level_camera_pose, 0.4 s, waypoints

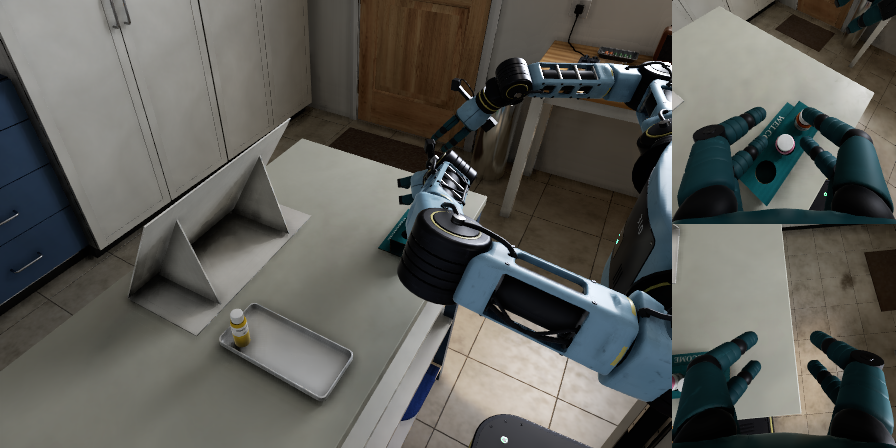R 274 601 1043, -47 82 34, 59 0 81, 54, tips 19 -35 131, 19 35 131, -19 35 131, -19 -35 131. L 182 630 848, -8 70 71, 99 0 11, 36, tips 19 26 131, 19 -26 131, -19 -27 131, -19 26 131. Base. Camera 757, -1 65 76, 100 1 0
R569650511453582534559500581054t500500500i500500500m500500500r500500500 L545658462492570571599500511036t500500500i500500500m500500500r500500500 B500500500

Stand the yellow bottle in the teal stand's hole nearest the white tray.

L515654436472569567592501539037i500499500
